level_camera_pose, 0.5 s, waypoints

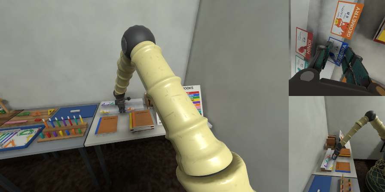R -205 558 784, -6 92 38, 16 39 -91, 39. Base. Head -29 28. Camera 607, 0 47 88, 100 0 0
R449639446494592538516539409039 B500500500 E500500

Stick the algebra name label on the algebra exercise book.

R448637447495597525517525405039
